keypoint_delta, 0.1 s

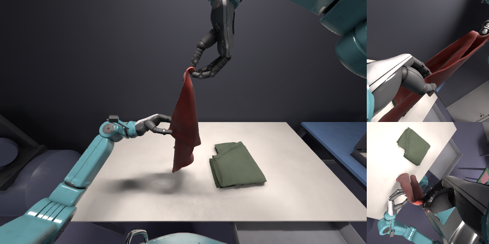R 29 115 331, -72 68 -11, 68 67 -29, 0, tips 13 40 124, 21 53 125, 4 55 126. L -42 318 316, 88 -1 -47, -47 0 -88, 20, tips 15 -30 124, 21 -64 125, 5 -65 126. Base. Head 0 42. Camera 1578, 0 67 74, 100 0 0

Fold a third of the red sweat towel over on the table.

R500500500t504519492i499489495m501493496 L500500499503500506497500495t500495499i500503499m500502499 B500500500
